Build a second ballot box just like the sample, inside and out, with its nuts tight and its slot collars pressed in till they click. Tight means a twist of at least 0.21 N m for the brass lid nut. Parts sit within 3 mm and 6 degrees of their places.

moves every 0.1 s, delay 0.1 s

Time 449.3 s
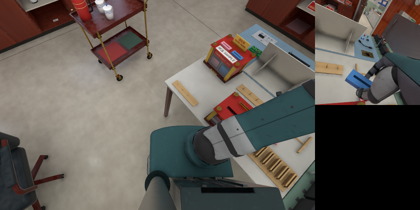C566 R655663312502598521600496509016t516526624i515568625m507545563e583538280 E500566

R500500501 B439496577
B439496577
B440496577
R500500501 B443496574
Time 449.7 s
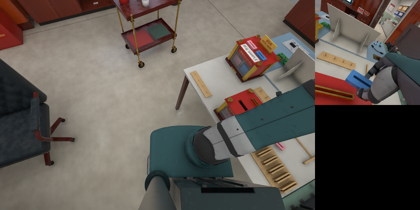C566 R655663312502598521600496509016t515526624i515568625m507545563e583538280 E500566

B447496569
B451497562
B456497554
R501500500 B463498546
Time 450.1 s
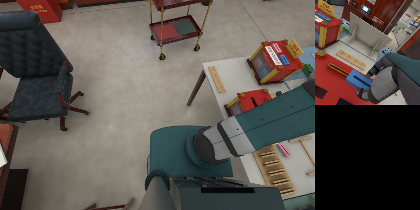C566 R655663312502598521600496509016t515526624i515568625m507545563e583538280 E500566

B471498536
B479499526
R500500501 B488499515
R500500500 B495499506
